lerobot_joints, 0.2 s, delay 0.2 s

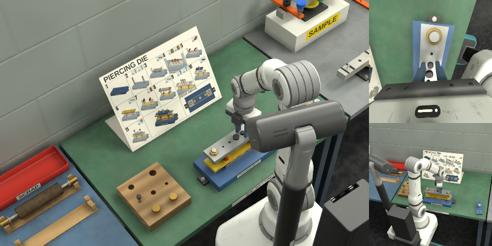R joints 13 3 137 0 40 61, 380 -73 131, 0 0 -100, -96 -28 0, 25. Torso joints 466. Base. Camera -519 674 1556, 56 -33 -76, -55 -83 -5
{"j1.pos": 12.8, "j2.pos": 3.2, "j3.pos": 136.6, "j4.pos": -0.3, "j5.pos": 40.1, "j6.pos": 61.4, "grip.pos": 22, "t1.pos": 465.7, "forward.pos": 0.0, "left.pos": 0.0, "turn_left.pos": 0.0}

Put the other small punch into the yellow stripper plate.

{"j1.pos": 12.7, "j2.pos": 2.6, "j3.pos": 136.5, "j4.pos": -0.3, "j5.pos": 40.8, "j6.pos": 61.4, "grip.pos": 20, "t1.pos": 465.7, "forward.pos": -0.1, "left.pos": 0.0, "turn_left.pos": 0.0}
